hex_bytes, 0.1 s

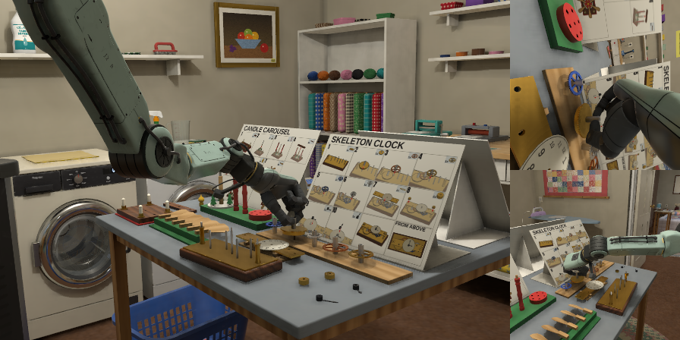R 102 361 1318, 53 79 -32, 56 -4 83, 0, tips 22 42 128, 25 67 130, 8 54 75, -14 51 67. Base. Camera 415, 0 16 99, 100 3 0

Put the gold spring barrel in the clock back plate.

7E980C7E3800800800FFF800800800800800800800800800800800800800800800
